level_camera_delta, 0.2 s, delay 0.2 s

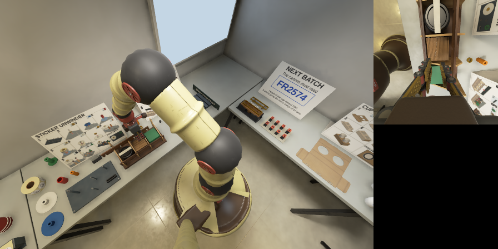R -297 791 388, 0 100 0, -62 0 79, 22. Camera 977, 0 86 51, 100 0 0

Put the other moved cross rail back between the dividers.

R462501540500500500500
